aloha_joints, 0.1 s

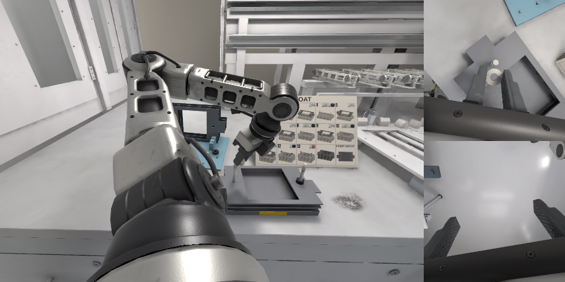R joints 95 19 68 110 78 107 49, 160 -554 1023, 0 0 -100, 0 100 0, 110. L joints 30 112 -29 128 90 -101 -38, 241 477 978, -19 39 -90, 90 44 0, 22. Torso joints 358. Base. Head 77 28. Camera 61 89 1259, 20 86 -47, 97 -23 0
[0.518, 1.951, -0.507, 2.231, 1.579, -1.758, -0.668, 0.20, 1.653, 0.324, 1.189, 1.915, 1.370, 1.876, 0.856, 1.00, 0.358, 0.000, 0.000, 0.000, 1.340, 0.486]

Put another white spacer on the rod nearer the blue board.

[0.547, 1.994, -0.578, 2.224, 1.570, -1.705, -0.708, 0.00, 1.653, 0.324, 1.189, 1.915, 1.370, 1.876, 0.856, 1.00, 0.358, 0.000, 0.000, 0.000, 1.338, 0.486]
